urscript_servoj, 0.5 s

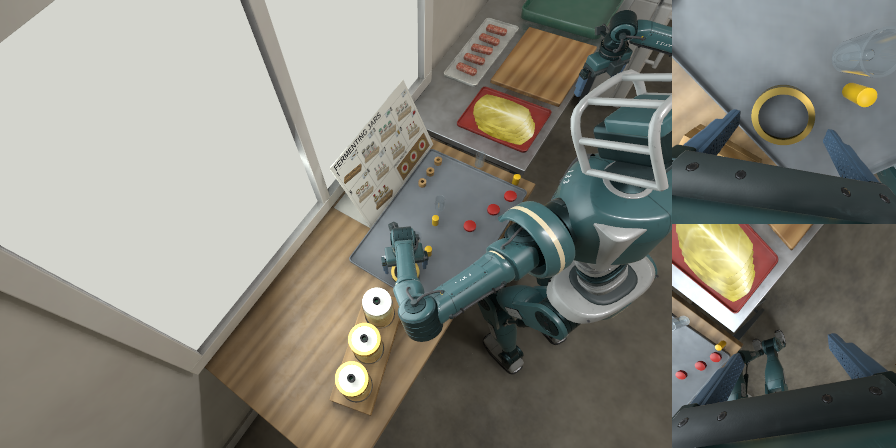R joints 100 73 -81 115 -79 105 -127, 379 -335 285, 0 0 -100, -17 -99 0, 110. L joints 62 97 -91 122 -103 65 4, 281 429 55, 0 0 -100, -42 -91 0, 109. Torso joints 396. Base. Camera -214 710 1400, 49 -11 -87, -49 -86 -16
servoj([1.7393, 1.2800, -1.4152, 2.0131, -1.3868, 1.8320, -2.2091]) # right
rq_move(0) # right
servoj([1.0901, 1.6851, -1.5904, 2.1290, -1.8049, 1.1263, 0.0664]) # left
rq_move(2) # left
set_torso([0.396])
set_base([0.000, 0.000, 0.0000])

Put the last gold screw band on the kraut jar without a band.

servoj([1.0698, 1.6686, -1.6076, 2.1109, -1.8263, 1.0929, 0.0734]) # left
rq_move(1) # left
